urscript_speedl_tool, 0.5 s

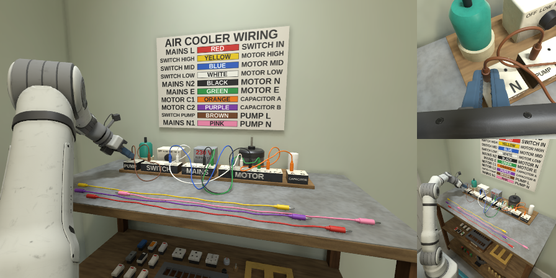R -323 183 836, 46 64 62, 80 0 -59, 10. Camera 248, 0 14 99, 100 0 0

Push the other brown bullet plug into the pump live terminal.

speedl(in_tool([0.000, 0.000, -0.006, 0.00, 0.00, 0.00]), a=5)
rq_move(197)
